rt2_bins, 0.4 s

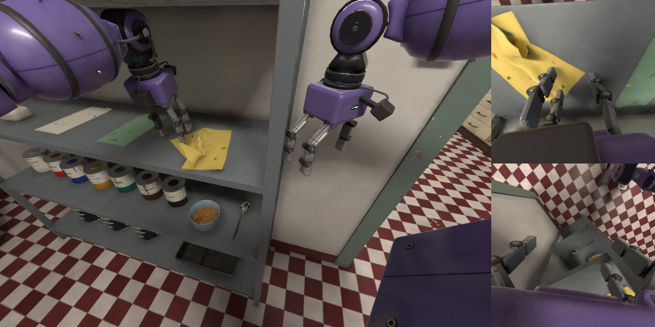R 436 -361 971, 0 0 -100, 0 100 0, 128. L 749 -91 965, 13 -15 -98, 58 81 -4, 58. Camera 214 -42 1231, 68 -38 -62, -48 -87 0

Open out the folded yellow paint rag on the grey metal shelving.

0 128 128 128 128 128 128 0 135 126 121 152 153 129 139
